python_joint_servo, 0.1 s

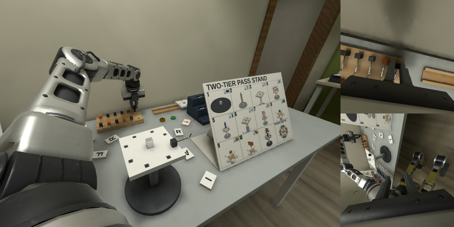R joints 128 63 -102 120 -31 69 40, 304 -108 1012, -17 68 -71, 18 -68 -71, 36. L joints -46 115 10 52 113 -60 50, 408 716 822, 9 33 -94, 96 -27 0, 13. Torso joints 256. Base. Head 48 29. Camera 101 68 1156, 58 65 -49, 74 -67 0
right.servo_j([2.232, 1.097, -1.786, 2.093, -0.542, 1.212, 0.694])
right.gripper.move(0.036)
left.servo_j([-0.795, 2.015, 0.175, 0.908, 1.976, -1.043, 0.865])
left.gripper.move(0.013)
torso.move(0.256)
base.move(0.000, 0.000, 0.000)
head.move(0.839, 0.507)

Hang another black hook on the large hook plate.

left.servo_j([-0.619, 1.990, 0.122, 0.956, 1.934, -1.151, 0.854])
left.gripper.move(0.000)
